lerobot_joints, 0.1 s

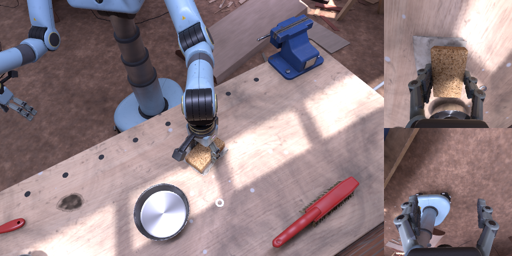R joints 30 0 88 0 -115 0, 514 -241 830, 0 0 -100, 0 -100 0, 104. L joints 49 33 61 24 -112 139, 550 527 931, 0 0 -100, 41 91 0, 59. Torso joints 440. Camera 880 651 1626, -49 -22 -85, -28 96 -9
{"right_j1.pos": 29.7, "right_j2.pos": 0.0, "right_j3.pos": 87.8, "right_j4.pos": -0.1, "right_j5.pos": -115.4, "right_j6.pos": 0.0, "right_grip.pos": 100, "left_j1.pos": 49.3, "left_j2.pos": 33.2, "left_j3.pos": 61.5, "left_j4.pos": 23.7, "left_j5.pos": -111.8, "left_j6.pos": 139.5, "left_grip.pos": 57, "t1.pos": 440.0}

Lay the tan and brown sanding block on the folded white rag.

{"right_j1.pos": 29.7, "right_j2.pos": 0.0, "right_j3.pos": 87.9, "right_j4.pos": 0.0, "right_j5.pos": -115.4, "right_j6.pos": 0.0, "right_grip.pos": 100, "left_j1.pos": 49.6, "left_j2.pos": 33.1, "left_j3.pos": 59.0, "left_j4.pos": 23.1, "left_j5.pos": -109.7, "left_j6.pos": 138.4, "left_grip.pos": 47, "t1.pos": 440.1}
